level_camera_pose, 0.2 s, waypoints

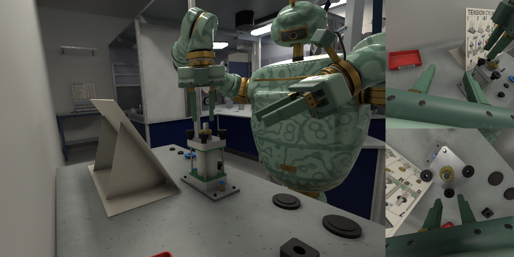R 23 63 515, 0 100 -1, 100 0 -7, 31. L 136 54 385, -90 43 9, 10 0 99, 56. Base. Camera 1125, -1 18 98, 100 5 0
R506516379500600499600500493031 L534514346410543509510500599056 B500500500

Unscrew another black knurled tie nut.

R506519379500600499600500493031
